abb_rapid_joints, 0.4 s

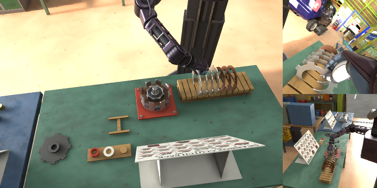R joints 79 32 -104 79 135 -54 -85, 472 -20 160, -5 16 -99, -31 94 17, 11, tips 13 28 105, 20 51 105, 5 51 106, -8 33 55, -18 33 50. Torso joints 801. Base. Camera 1153 -117 912, -56 -17 -81, -20 98 -6
MoveAbsJ [79.2,31.5,-103.6,78.6,135.2,-53.7,-84.8], vmax, fine, tool0;
g_MoveTo 11.0;
Set_thumb [12.6,27.6,104.8];
Set_index [19.7,51.3,105.1];
Set_middle [4.9,51.0,105.7];
Set_ring [-8.5,33.4,55.1];
Set_little [-18.1,32.7,49.9];
Set_torso [801.3];
Set_base [0.0,0.0,0.0];

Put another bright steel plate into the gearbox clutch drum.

MoveAbsJ [78.1,31.1,-103.4,77.7,134.8,-53.6,-85.5], vmax, fine, tool0;
g_MoveTo 0.0;
Set_thumb [12.6,35.9,104.3];
Set_index [19.8,43.7,105.3];
Set_middle [4.9,41.9,105.1];
Set_ring [-8.5,33.4,54.6];
Set_little [-17.9,32.7,49.9];
Set_base [0.1,-0.1,0.0];
